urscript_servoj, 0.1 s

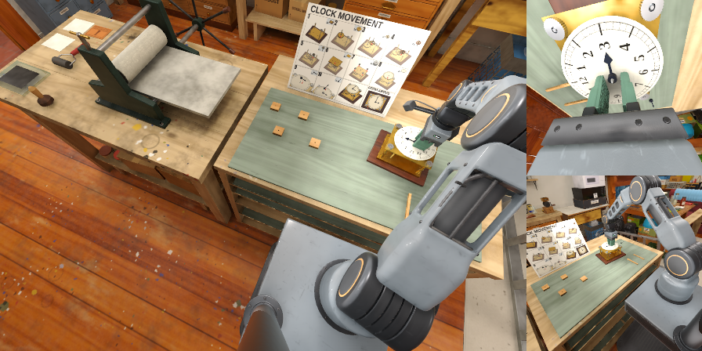R joints 12 45 83 0 52 85, 582 -114 117, 0 0 -100, 99 -13 0, 22. Torso joints 522. Base. Camera -3 191 729, 40 17 -90, 39 -92 0
servoj([0.2149, 0.7832, 1.4491, -0.0009, 0.9102, 1.4899])
rq_move(196)
set_torso([0.522])
set_base([0.000, 0.000, 0.0000])

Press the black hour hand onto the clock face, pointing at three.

servoj([0.2146, 0.7823, 1.4504, -0.0017, 0.9092, 1.4907])
rq_move(182)
